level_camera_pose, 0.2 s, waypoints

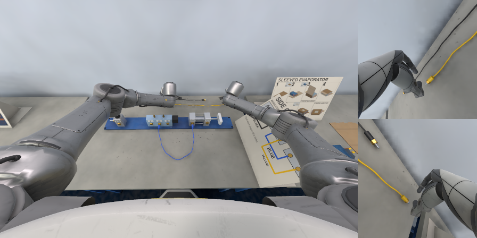R 398 650 667, 42 91 1, -3 0 100, 14, tips 16 29 122, 18 72 124, 7 47 80, -11 44 71. L -123 651 663, -42 91 1, -1 0 -100, 13, tips 16 -30 122, 18 -72 124, 7 -47 80, -11 -44 71. Base. Head 0 53. Camera 713, 0 80 59, 100 0 0
R599663417542591501497500600014t500500500i500500500m500500500r500500500 L469663416458591501499500400013t500500500i500500500m500500500r500500500 B500500500 E500500

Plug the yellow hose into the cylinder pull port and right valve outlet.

R600667417542591500499500600014m500500499r500500499 L469668416458591500499500400014i499500500
